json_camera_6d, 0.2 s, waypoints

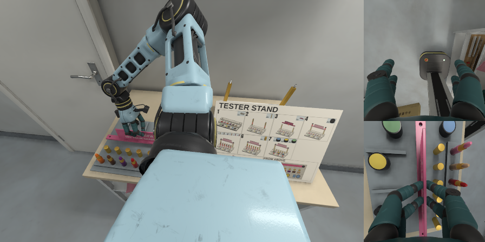R -188 53 628, 21 80 56, -13 59 -80, 0, tips 18 -7 130, 19 7 131, -19 6 130, -19 -8 130. L -346 499 277, 0 67 75, 12 -74 66, 112, tips 19 66 131, 19 -66 131, -19 -66 131, -19 66 131. Base. Head -83 48. Camera 601, 0 -66 -75
{"right": {"position": [-0.188, 0.053, 0.628], "rotation": [0.970, -0.094, -0.222, -0.126, 0.587, -0.800], "gripper": 0.000, "thumb": [0.018, -0.007, 0.130], "index": [0.019, 0.007, 0.131], "middle": [-0.019, 0.006, 0.130], "ring": [-0.019, -0.008, 0.130]}, "left": {"position": [-0.346, 0.499, 0.277], "rotation": [-0.993, -0.088, 0.079, 0.119, -0.741, 0.661], "gripper": 0.112, "thumb": [0.019, 0.066, 0.131], "index": [0.019, -0.066, 0.131], "middle": [-0.019, -0.066, 0.131], "ring": [-0.019, 0.066, 0.131]}, "base": [0.000, 0.000, 0.000], "head": [-1.452, 0.843]}

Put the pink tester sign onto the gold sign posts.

{"right": {"position": [-0.159, -0.001, 0.621], "rotation": [0.963, -0.138, -0.230, -0.108, 0.585, -0.804], "gripper": 0.000, "thumb": [0.018, 0.021, 0.111], "index": [0.019, -0.035, 0.094], "middle": [-0.019, -0.033, 0.096], "ring": [-0.019, 0.031, 0.097]}, "left": {"position": [-0.346, 0.499, 0.277], "rotation": [-0.993, -0.089, 0.079, 0.119, -0.741, 0.661], "gripper": 0.112, "thumb": [0.019, 0.066, 0.131], "index": [0.019, -0.066, 0.131], "middle": [-0.019, -0.066, 0.131], "ring": [-0.019, 0.066, 0.131]}, "base": [0.000, 0.000, 0.000], "head": [-1.450, 0.842]}
